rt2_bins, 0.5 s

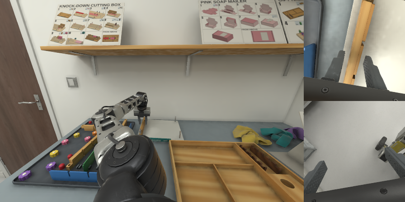R 272 -289 252, -32 -34 -88, -73 68 0, 110. L 107 757 64, 4 14 -99, 97 -25 0, 36. Base. Head 80 18. Camera 56 92 446, 17 94 -31, 98 -17 0

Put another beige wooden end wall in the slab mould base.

0 128 128 128 128 128 128 0 114 123 177 125 128 162 171 128 128 128 128 128
